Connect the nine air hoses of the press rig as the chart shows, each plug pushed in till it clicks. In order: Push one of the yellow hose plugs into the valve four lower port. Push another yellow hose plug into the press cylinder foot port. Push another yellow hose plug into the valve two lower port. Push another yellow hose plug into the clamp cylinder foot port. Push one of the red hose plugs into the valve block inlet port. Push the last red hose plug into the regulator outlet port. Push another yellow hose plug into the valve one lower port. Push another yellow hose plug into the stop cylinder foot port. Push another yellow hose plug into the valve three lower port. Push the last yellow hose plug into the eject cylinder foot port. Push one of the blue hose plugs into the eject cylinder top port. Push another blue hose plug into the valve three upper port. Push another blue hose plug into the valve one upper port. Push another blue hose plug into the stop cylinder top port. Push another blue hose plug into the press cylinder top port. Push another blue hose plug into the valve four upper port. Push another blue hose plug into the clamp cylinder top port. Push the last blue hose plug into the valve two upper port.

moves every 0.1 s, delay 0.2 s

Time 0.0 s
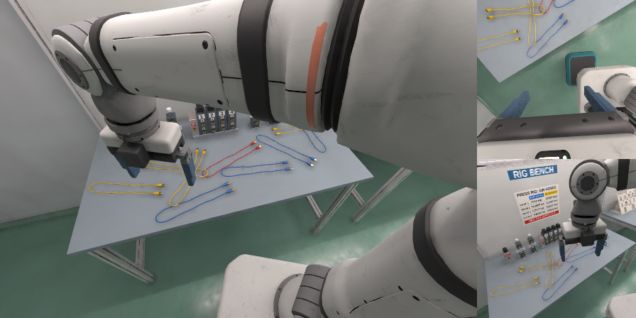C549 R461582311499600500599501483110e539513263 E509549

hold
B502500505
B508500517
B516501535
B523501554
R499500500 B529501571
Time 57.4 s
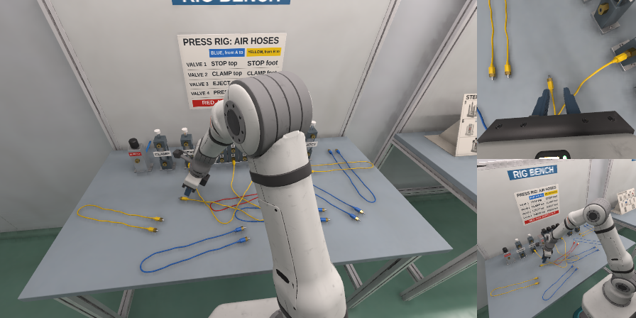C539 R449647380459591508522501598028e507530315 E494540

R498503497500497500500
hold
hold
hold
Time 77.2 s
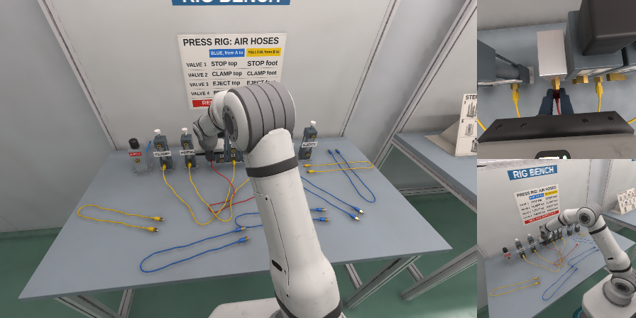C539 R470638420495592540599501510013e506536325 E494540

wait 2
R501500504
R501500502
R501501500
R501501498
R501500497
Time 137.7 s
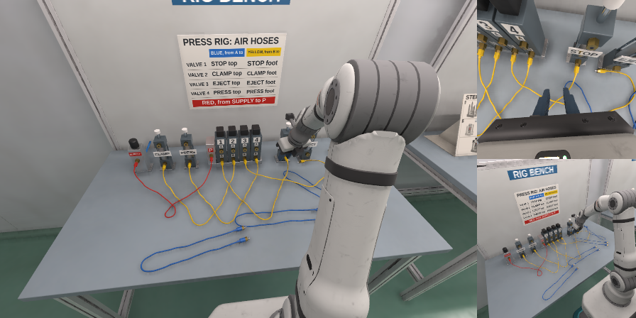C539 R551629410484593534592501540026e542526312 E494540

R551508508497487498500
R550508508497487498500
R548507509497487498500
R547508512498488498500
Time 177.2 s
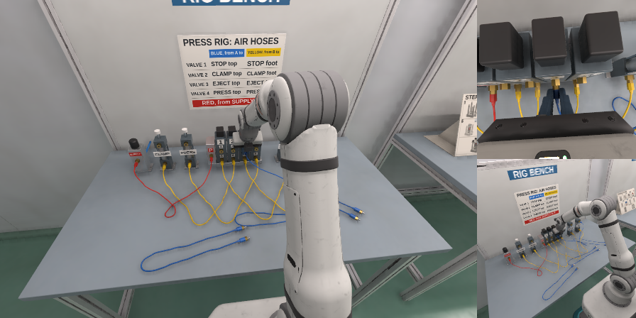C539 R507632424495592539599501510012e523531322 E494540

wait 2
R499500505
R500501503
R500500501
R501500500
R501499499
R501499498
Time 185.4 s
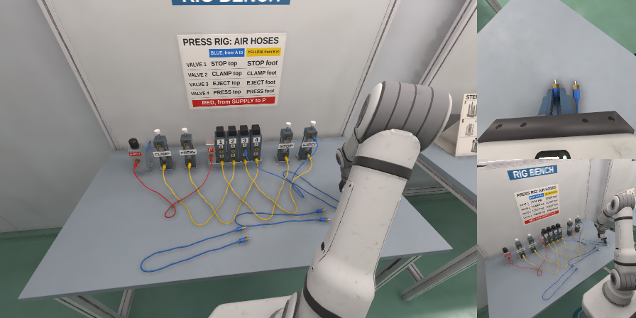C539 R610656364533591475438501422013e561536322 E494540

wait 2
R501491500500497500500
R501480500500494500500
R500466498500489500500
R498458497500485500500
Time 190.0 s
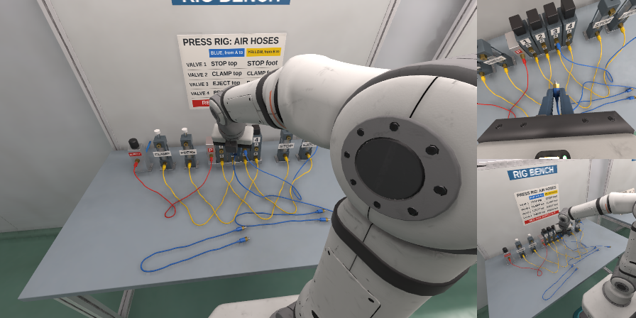C539 R497600382505591542599502485012e529516277 E494540

R486518523500493500500
R482523529501492500500
R481527531501491500500
R483528529500492500500
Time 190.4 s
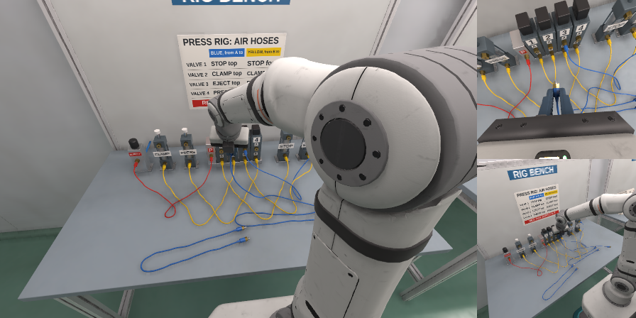C539 R492608391501591542600501494012e524518288 E494540

R486529526500493500500
R487530524501493500500
R488531523501494500500
R490530523501495501500
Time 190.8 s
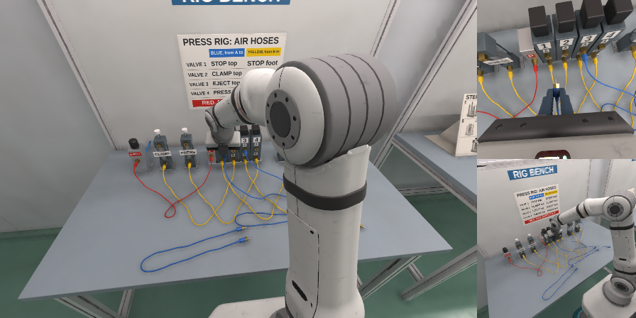C539 R485621402497591542600501506012e518523303 E494540

R493524523
R496516522500499500500
R498509517
R499505512
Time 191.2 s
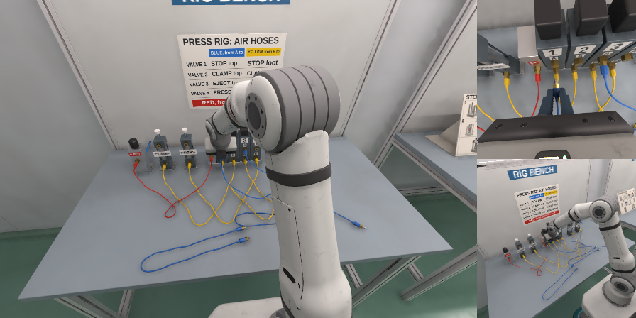C539 R482631412495591542599501510012e514529315 E494540

R500502506
hold
hold
hold
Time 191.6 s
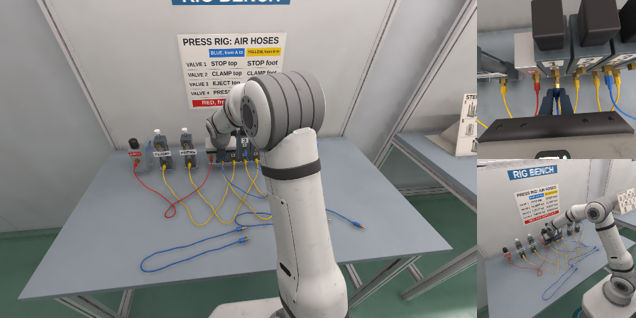C539 R482633416495591542599501510012e513530318 E494540

hold
R500499502
R501499504
R501499504
R500499503
R500500503
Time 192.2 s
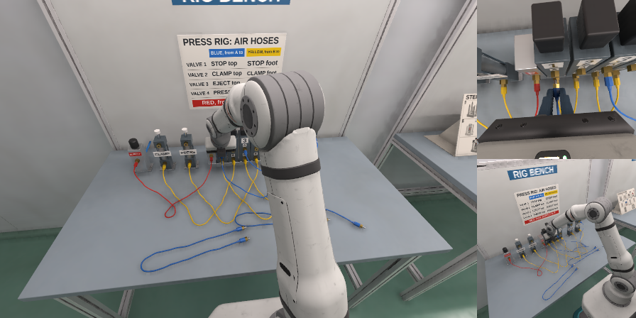C539 R482632417495591542599501510012e513531318 E494540

R500500504
R500499506
R499499507
hold
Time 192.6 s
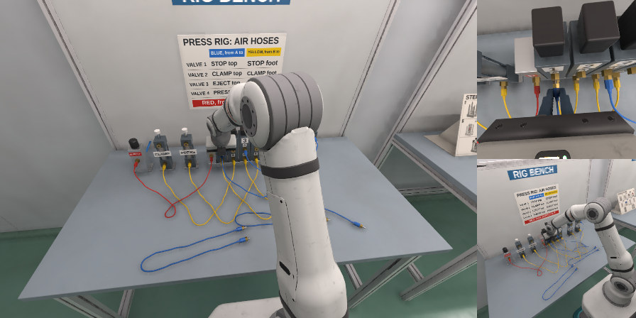C539 R482632418494591542599501511012e513531319 E494540

hold
hold
R500500506
R500500508
R500500509
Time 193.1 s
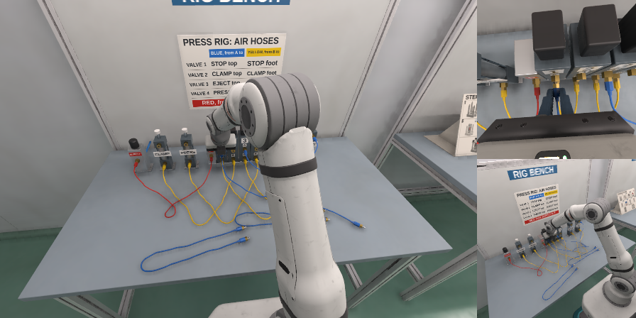C539 R481632419495591541599501510012e512532320 E494540

R500500508
R500500508
R500500509
hold
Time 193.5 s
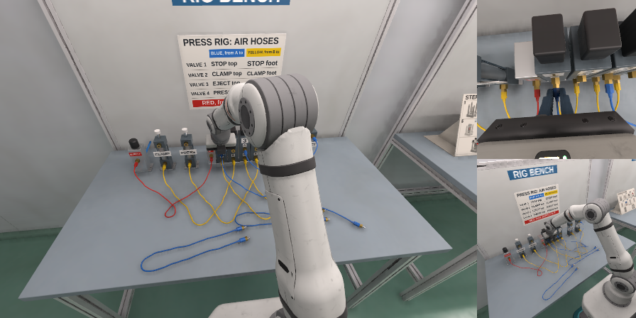C539 R481632420495591540599501510012e512532322 E494540

hold
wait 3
R500500506
R500500502
R500500500
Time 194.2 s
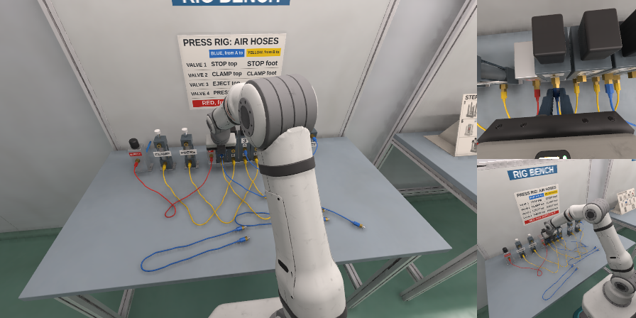C539 R481632420495591540599501510012e512532321 E494540

R500500499
R500500498
hold
R500499497
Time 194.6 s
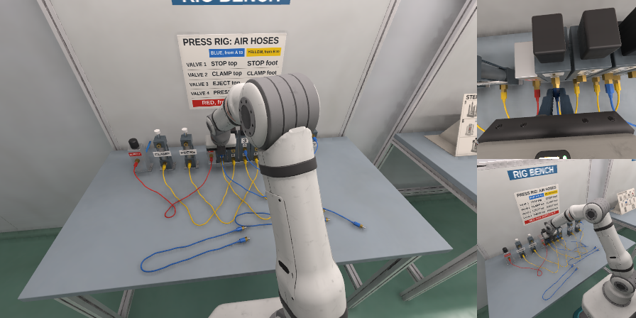C539 R481632420495590542599501510012e513532320 E494540

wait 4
R500500499
R500500500499500500516
hold
R500500500500500500500
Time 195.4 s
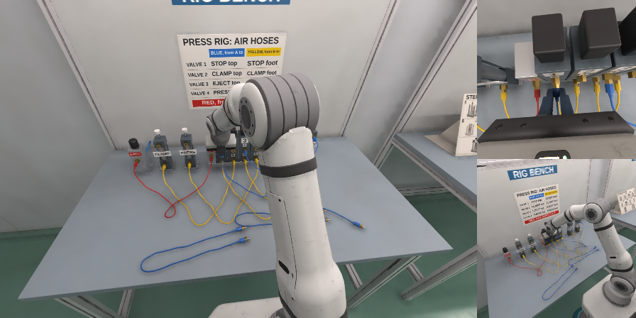C539 R481632420495591542599501510012e512532320 E494540

hold
hold
hold
hold
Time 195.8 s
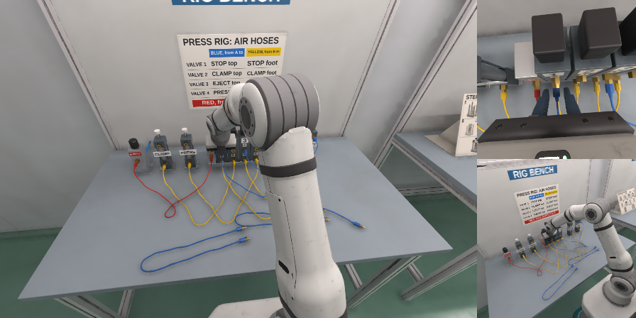C539 R481632420495591542599501510028e512532320 E494540

hold
R501491495
R502482490
R508472483500503500500
R514468479500506500500
R524471480500511500500
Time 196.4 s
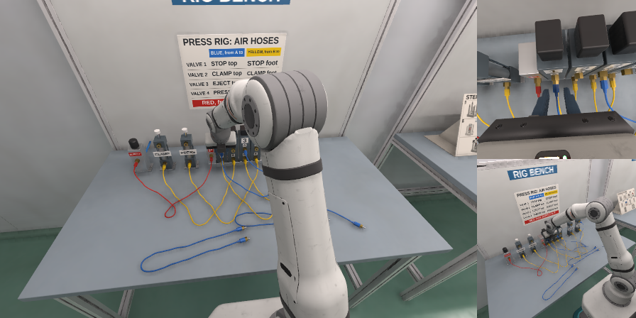C539 R483626416495591542600501508028e515528314 E494540

R532478484500516500500
R536485489499518500500
R537488490499517500500
R538492487500517500500
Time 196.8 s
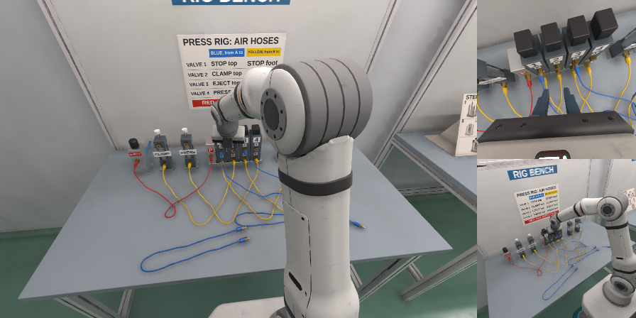C539 R495615408504591542599502487028e520523304 E494540

R538496485500518499500
R537499483500518499500
R537500484500518500500
R538500484500517500500
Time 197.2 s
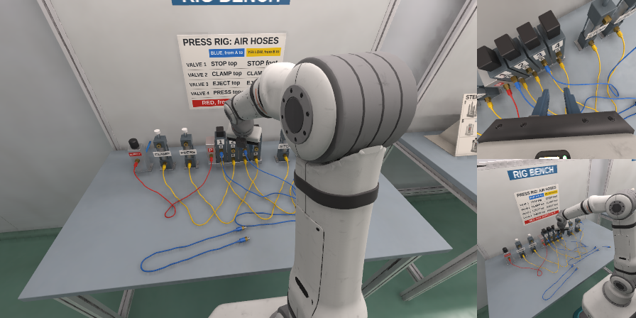C539 R511613402515591540593501462028e524520298 E494540

R539501484499517500500
R540501483499518499500
R540501481500518499500
R538501481500517500500
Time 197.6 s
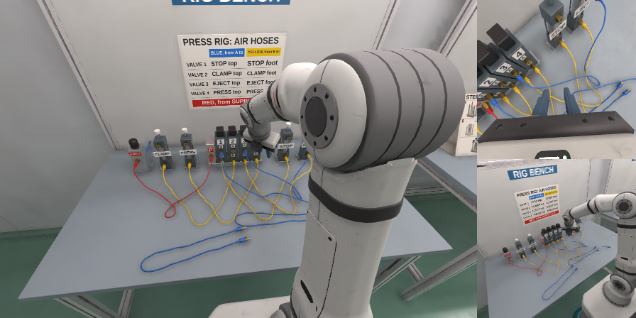C539 R528614395524591534579501439028e528519293 E494540

R536503482500517500500
R535503482500518499500
R534502481500518499500
R534504480499517500500
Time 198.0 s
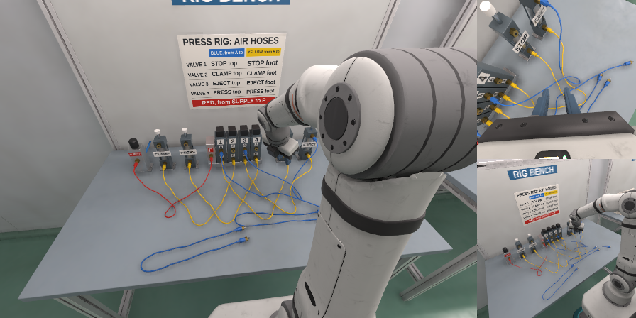C539 R544615386533591527561502421028e531518289 E494540

R534506480499517500500
R534507480500518500500
R534507480500518499500
R536509480500517499500
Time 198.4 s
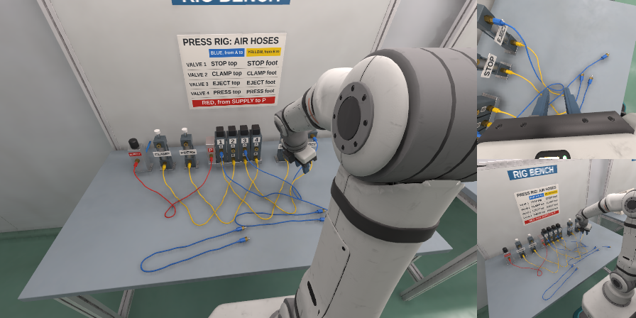C539 R559617378538591517538501407028e533518288 E494540

R536512480500517500500
R536514480500518500500
R536516481499518500500
R534516481499517500500
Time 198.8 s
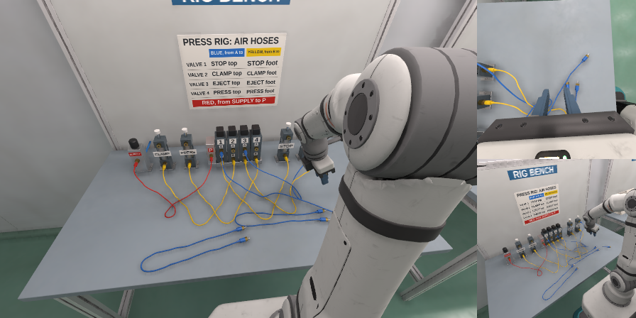C539 R574622369541591507512502401028e536518289 E494540

R532515481500517499500
R528516482500517499500
R525519484500517499500
R523521486500518500500
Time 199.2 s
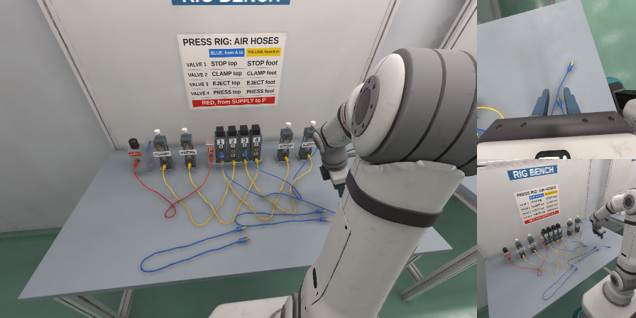C539 R588629361541591495486501401028e541519294 E494540

R521522487500518500500
R519524488500517500500
R517525488500516500500
R514522490500514499500
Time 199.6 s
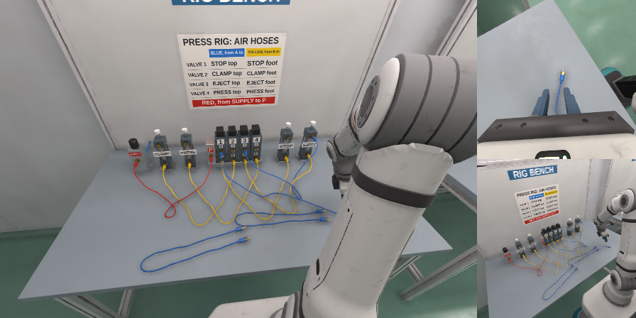C539 R597639355538591485461501408028e547523302 E494540

R510518492500512499500
R505512495500508500500
R503507497500505500500
R501503498
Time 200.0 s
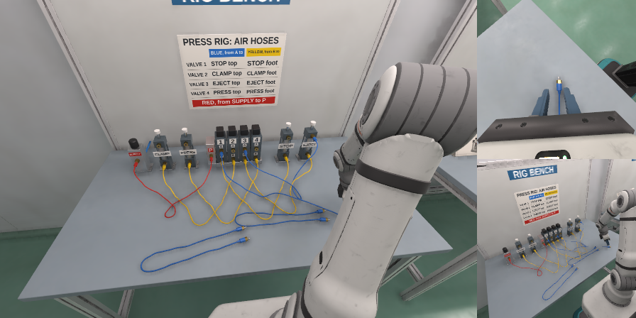C539 R601647351535591478445501417028e552526308 E494540

hold
hold
R500500500
hold
hold
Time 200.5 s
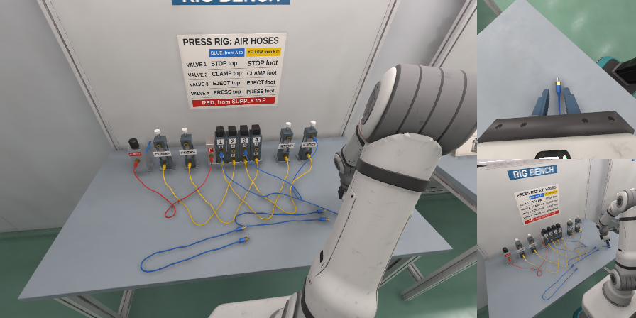C539 R602648351535591477443501418028e553526309 E494540

hold
R500503499
R501506499
R502510498500501500500
R502512497
R502512497
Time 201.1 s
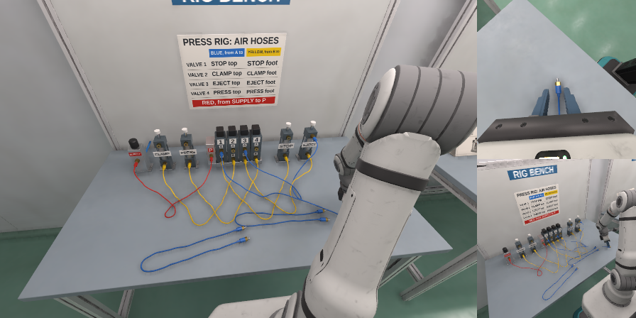C539 R602651350535591477443501418028e554527311 E494540

R502510497
R502507498
R501504499
R500502500
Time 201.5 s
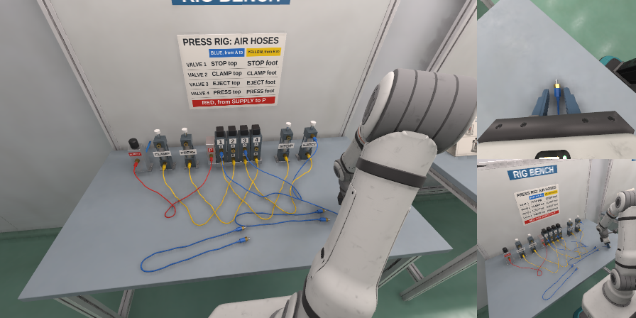C539 R603655349535591477443501418028e555529313 E494540

hold
hold
R500500500500500500472
hold
hold
